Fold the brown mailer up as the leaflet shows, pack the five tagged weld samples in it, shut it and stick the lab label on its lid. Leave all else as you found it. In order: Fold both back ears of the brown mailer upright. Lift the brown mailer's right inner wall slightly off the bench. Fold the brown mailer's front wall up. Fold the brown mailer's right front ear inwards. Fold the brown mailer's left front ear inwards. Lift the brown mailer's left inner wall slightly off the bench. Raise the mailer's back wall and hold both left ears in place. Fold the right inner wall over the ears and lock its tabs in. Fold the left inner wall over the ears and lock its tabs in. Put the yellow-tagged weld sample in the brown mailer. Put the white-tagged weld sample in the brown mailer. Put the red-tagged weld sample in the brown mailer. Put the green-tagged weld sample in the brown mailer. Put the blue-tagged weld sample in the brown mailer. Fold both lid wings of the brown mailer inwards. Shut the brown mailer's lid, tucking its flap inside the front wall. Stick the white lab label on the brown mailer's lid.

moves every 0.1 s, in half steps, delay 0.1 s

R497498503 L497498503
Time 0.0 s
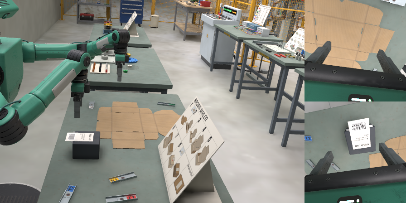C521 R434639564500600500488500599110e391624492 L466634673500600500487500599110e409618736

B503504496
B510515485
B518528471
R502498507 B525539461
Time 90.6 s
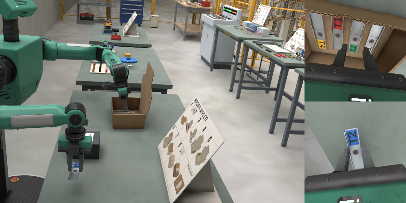C521 R444671510500600500600500506029e352621495 L478675671522597503486500599038e433622757

R534456613500474500500 L520392502497514494500
R534458610500474500500 L529390507495524490500
R534458610501474499500 L536388514492532488500
R533458612501474499500 L534390528490536485500e480462536
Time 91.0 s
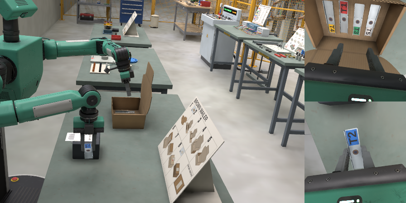C521 R452663533500600499597500524029e367622498 L482652671526596499497502600056e433612758

R533458612500474500500 L526394543490536485500e475466545
R531460613500474500500 L512402560491538483500e464478562
R527464618500474500500 L504414572491538483500
R524472618500472500500e586488552 L501428588491538483500
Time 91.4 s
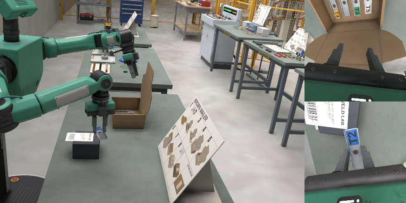C521 R459655556500600500591500542029e384621506 L488631679534593484524508597056e427605768

R522480618500472500500e580484558 L504444593490540485500e448512574
R520492620500474500500e577476558 L521480593489542482500
R517502622501474499500e573480562 L541512585488544481500
R517514620500474500500e572494569 L557554571491542483500
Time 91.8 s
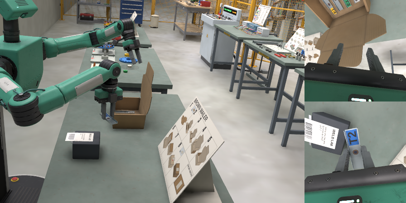C521 R464651581500600499581500559029e400617517 L490619698538586467551510585056e416607784

R520516620501474501500e571506574 L560562556491536486500
R523512619501474501500e571506582 L539544531495522490500
R522510618501474499500e566502588 L512514511
R520508617500474497500 L496498499
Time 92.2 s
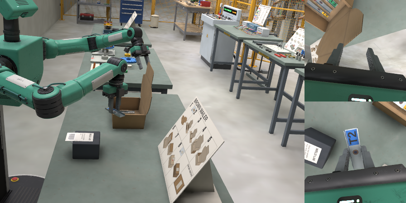C521 R468654606499600500568501573029e415617532 L501630710536580452572509569056e411617789

R520510617501474499500
R520510617501474499500
R517512617501474499500
R517510617501474499500
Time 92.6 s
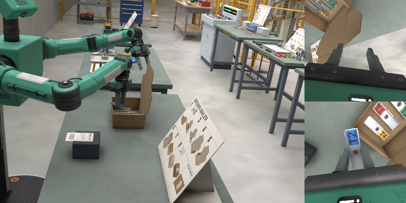C521 R473656631500600500553501585029e427617552 L501630710537580453572508569056e411617790

R520508620501474499500
R520506620501474499500
R518506610501476499500
R510504569501484499500
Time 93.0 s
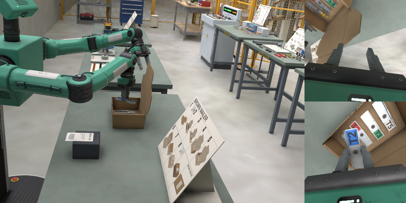C521 R477659656500600500536500593029e434617575 L501630710536580453572508569056e411617790

R504500523
hold
R498498493500500500500
hold
